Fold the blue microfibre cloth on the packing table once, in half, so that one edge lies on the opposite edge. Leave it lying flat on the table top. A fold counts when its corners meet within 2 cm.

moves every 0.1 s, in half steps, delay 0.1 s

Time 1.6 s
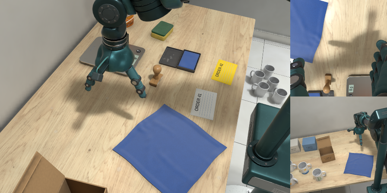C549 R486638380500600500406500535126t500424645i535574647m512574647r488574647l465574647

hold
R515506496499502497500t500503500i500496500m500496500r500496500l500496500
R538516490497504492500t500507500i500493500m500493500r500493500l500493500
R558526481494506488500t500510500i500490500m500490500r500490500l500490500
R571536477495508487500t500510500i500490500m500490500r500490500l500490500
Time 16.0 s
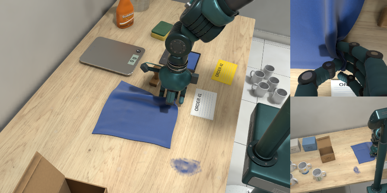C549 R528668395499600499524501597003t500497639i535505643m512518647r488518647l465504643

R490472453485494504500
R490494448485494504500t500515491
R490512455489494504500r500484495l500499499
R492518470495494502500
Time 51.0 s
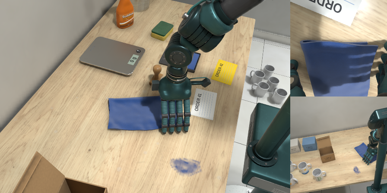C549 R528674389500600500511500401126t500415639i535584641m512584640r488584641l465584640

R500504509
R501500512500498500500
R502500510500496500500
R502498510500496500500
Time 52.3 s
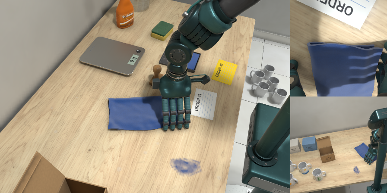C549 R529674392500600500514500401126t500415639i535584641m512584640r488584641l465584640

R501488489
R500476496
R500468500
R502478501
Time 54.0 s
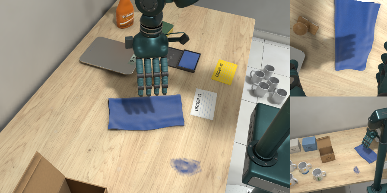C549 R506642401500600499514499401126t500414639i535584641m512584640r488584641l465584640

R473494514
hold
hold
hold
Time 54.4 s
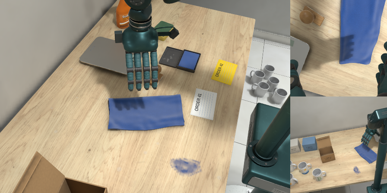C549 R501641403500600500514500401126t500414639i535584641m512584640r488584641l465584640

hold
R500500500
hold
hold
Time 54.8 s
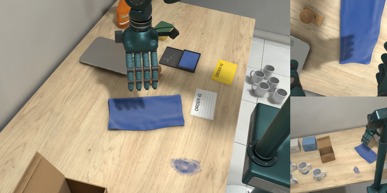C549 R501641403500600500514500401126t500414639i535584641m512584640r488584641l465584640

hold
hold
hold
hold
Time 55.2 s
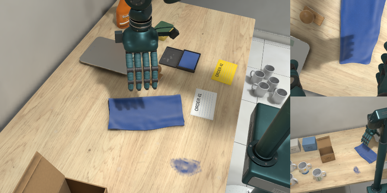C549 R501641403500600500514500401126t500414639i535584641m512584640r488584641l465584640

done
